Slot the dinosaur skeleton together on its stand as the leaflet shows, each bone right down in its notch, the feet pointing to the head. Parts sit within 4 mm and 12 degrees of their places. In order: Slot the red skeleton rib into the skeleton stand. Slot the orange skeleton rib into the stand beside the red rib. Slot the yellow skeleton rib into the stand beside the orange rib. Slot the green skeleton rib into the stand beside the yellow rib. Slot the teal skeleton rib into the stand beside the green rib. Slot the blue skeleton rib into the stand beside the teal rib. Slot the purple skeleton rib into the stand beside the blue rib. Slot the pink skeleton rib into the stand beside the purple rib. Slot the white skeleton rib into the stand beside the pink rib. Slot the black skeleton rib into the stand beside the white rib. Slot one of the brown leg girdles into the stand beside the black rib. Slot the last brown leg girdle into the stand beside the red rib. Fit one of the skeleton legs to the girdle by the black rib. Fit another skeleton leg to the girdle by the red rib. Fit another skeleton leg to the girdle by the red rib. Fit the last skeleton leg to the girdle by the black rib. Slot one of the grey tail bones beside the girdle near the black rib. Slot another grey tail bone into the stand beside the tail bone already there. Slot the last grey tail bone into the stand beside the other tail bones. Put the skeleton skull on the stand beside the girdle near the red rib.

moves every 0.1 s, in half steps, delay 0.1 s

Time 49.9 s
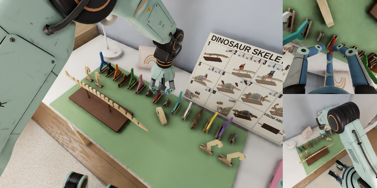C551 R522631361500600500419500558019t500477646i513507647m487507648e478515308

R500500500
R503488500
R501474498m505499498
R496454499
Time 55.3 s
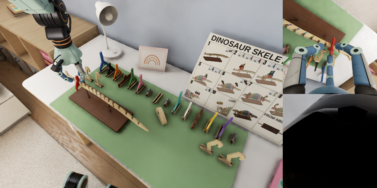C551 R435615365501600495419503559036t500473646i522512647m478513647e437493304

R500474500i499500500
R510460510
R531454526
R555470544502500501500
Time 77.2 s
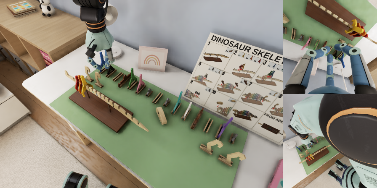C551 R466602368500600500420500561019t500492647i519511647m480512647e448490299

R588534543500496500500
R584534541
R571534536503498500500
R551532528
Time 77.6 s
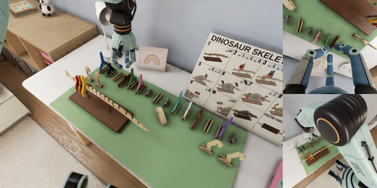C551 R487610379499600499419500559019t500492647i519511647m480512647e458502309

R530526517
R510518507
R502508501
hold
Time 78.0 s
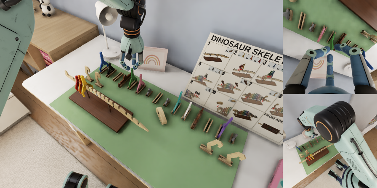C551 R492615382499600500419500558019t500492647i519511647m480512647e462509313

hold
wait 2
R499512502
R499524504500498500500
R499528504
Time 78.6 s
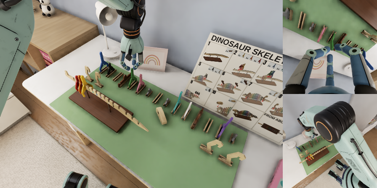C551 R492616382500600500419500558019t500492647i519511647m480512647e462510313

R499526502
R500514500
R500504500
hold
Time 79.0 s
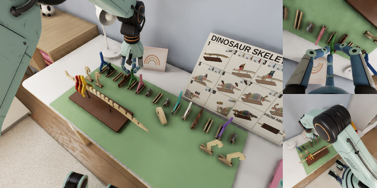C551 R492621382500600500418500558019t500492647i519511647m480512647e463512315

hold
Ri498498501m502498501
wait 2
Ri497498500m503498500
Ri496498500m504498500
Ri496498499m504498499
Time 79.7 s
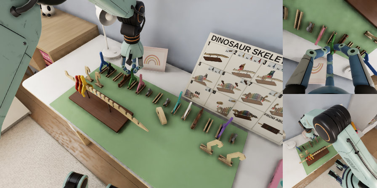C551 R492621382500600500418500558016t500492647i518510648m482510648e463512315

Ri496498499m504498499
Ri495498499m505498499
Ri496498499m504498499
Ri495498498m505497498
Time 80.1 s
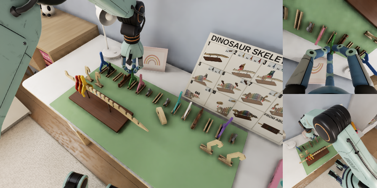C551 R492621382500600500418500558009t500492647i513507647m487507648e463512315

Rm505498498
hold
R500498500
R500488500
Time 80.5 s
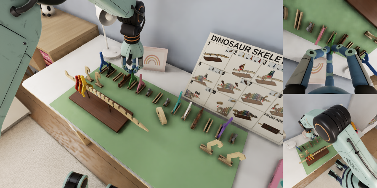C551 R492621382500600500418500558007t500492647i512506647m487506647e463512315

R500474500
R497454500
R491434498
R477418488
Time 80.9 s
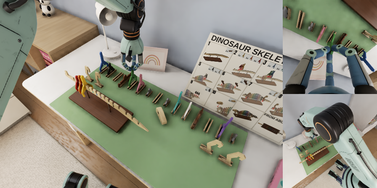C551 R492615382500600500418500558007t500492647i512506647m488506647e462509313

R460418477
R439426464
R426442452
R420458447
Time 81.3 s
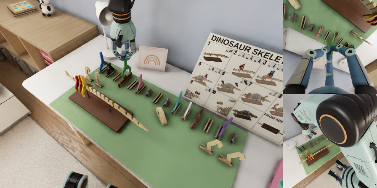C551 R485600379500600501418500558007t500492647i512506647m488506647e455497304

R416470445
R416476445
R418480446
R419488444500502500500
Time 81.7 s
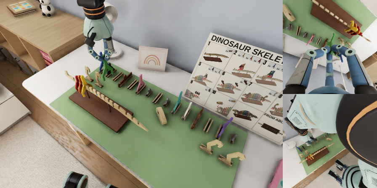C551 R465590366500600501418500558007t500492647i512506647m488506647e446485292

R424502448
R448530463499500502500
R476552485
R492546497
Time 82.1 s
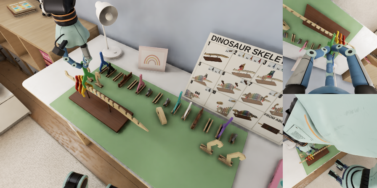C551 R450591355501600501419500558007t500492647i512506647m488506647e441480283

R498526499
R501510498
hold
hold
